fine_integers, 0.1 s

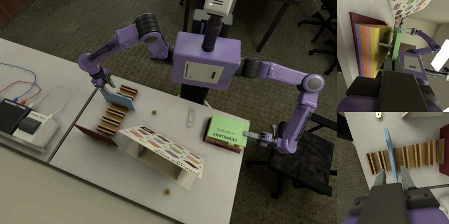R 288 -486 191, 4 26 -97, 98 -17 -1, 42. L 367 302 89, -16 -98 -12, -2 -12 99, 10. Base. Camera 775 -68 1048, -43 -8 -90, -19 98 1
28799,-48645,19093,-22635,-18970,-2934,4248,36656,30240,8873,16883,-1348,-1186,981,0,0,0

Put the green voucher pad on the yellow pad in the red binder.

28786,-48695,19070,-22631,-18966,-2934,4248,36605,30075,8251,16832,-1339,-1201,22,-2,-5,2
